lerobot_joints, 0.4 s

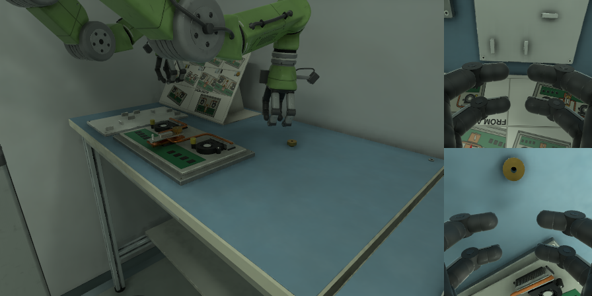R joints -6 -6 49 58 136 130 -92, 496 -137 54, -6 5 -100, -61 -79 0, 34, tips 18 -25 131, 18 25 131, -18 24 131, -18 -24 130. L joints 17 -4 36 84 114 155 8, 463 317 106, 0 0 -100, -2 100 0, 15, tips 18 15 130, 18 -16 131, -18 -15 130, -18 15 130. Torso joints 835. Base. Camera -62 -585 283, 59 70 -39, 76 -65 -1
{"right_j1.pos": -6.4, "right_j2.pos": -5.7, "right_j3.pos": 48.5, "right_j4.pos": 57.9, "right_j5.pos": 135.9, "right_j6.pos": 130.2, "right_j7.pos": -92.4, "right_grip.pos": 27, "right_thumb_x.pos": 17.9, "right_thumb_y.pos": -25.1, "right_thumb_z.pos": 130.9, "right_index_x.pos": 18.4, "right_index_y.pos": 24.6, "right_index_z.pos": 130.7, "right_middle_x.pos": -18.4, "right_middle_y.pos": 24.1, "right_middle_z.pos": 130.8, "right_ring_x.pos": -18.4, "right_ring_y.pos": -24.1, "right_ring_z.pos": 130.5, "left_j1.pos": 17.3, "left_j2.pos": -4.0, "left_j3.pos": 35.5, "left_j4.pos": 84.0, "left_j5.pos": 114.1, "left_j6.pos": 154.8, "left_j7.pos": 7.9, "left_grip.pos": 12, "left_thumb_x.pos": 18.4, "left_thumb_y.pos": 15.2, "left_thumb_z.pos": 130.3, "left_index_x.pos": 18.4, "left_index_y.pos": -15.9, "left_index_z.pos": 130.6, "left_middle_x.pos": -18.4, "left_middle_y.pos": -14.9, "left_middle_z.pos": 130.1, "left_ring_x.pos": -18.4, "left_ring_y.pos": 15.3, "left_ring_z.pos": 130.4, "t1.pos": 834.7, "forward.pos": 0.0, "left.pos": 0.0, "turn_left.pos": 0.0}

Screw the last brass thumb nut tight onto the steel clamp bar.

{"right_j1.pos": -3.9, "right_j2.pos": 0.9, "right_j3.pos": 46.5, "right_j4.pos": 49.2, "right_j5.pos": 137.5, "right_j6.pos": 125.4, "right_j7.pos": -113.8, "right_grip.pos": 27, "right_thumb_x.pos": 17.9, "right_thumb_y.pos": -25.1, "right_thumb_z.pos": 130.9, "right_index_x.pos": 18.4, "right_index_y.pos": 24.5, "right_index_z.pos": 130.8, "right_middle_x.pos": -18.4, "right_middle_y.pos": 23.7, "right_middle_z.pos": 130.9, "right_ring_x.pos": -18.4, "right_ring_y.pos": -23.9, "right_ring_z.pos": 130.5, "left_j1.pos": 17.3, "left_j2.pos": -4.0, "left_j3.pos": 35.6, "left_j4.pos": 84.1, "left_j5.pos": 114.0, "left_j6.pos": 154.8, "left_j7.pos": 7.9, "left_grip.pos": 12, "left_thumb_x.pos": 18.4, "left_thumb_y.pos": 15.1, "left_thumb_z.pos": 130.2, "left_index_x.pos": 18.4, "left_index_y.pos": -16.2, "left_index_z.pos": 130.7, "left_middle_x.pos": -18.4, "left_middle_y.pos": -15.4, "left_middle_z.pos": 130.0, "left_ring_x.pos": -18.4, "left_ring_y.pos": 15.1, "left_ring_z.pos": 130.3, "t1.pos": 834.7, "forward.pos": 0.2, "left.pos": -0.1, "turn_left.pos": 0.0}
